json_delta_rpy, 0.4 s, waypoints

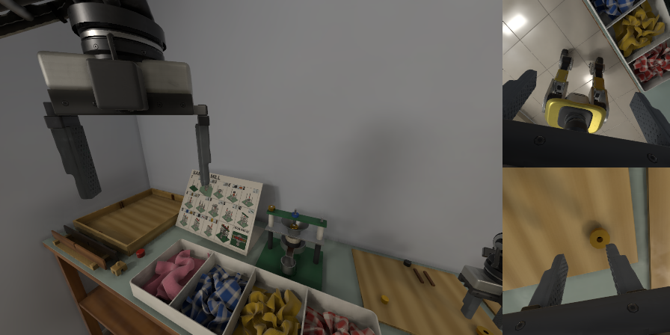R 232 -662 910, 0 0 -100, -66 -75 0, 46. L 341 31 1315, 0 0 -100, 0 -100 0, 110. Base. Camera 129 -27 1388, 91 -28 -30, -29 -96 0

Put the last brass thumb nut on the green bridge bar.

{"right": {"position": {"x": -10.8, "y": -16.0, "z": -39.7}, "rotation": {"roll": -0.1, "pitch": 0.0, "yaw": 0.0}}, "left": {"position": {"x": 0.0, "y": -0.1, "z": 0.0}}}
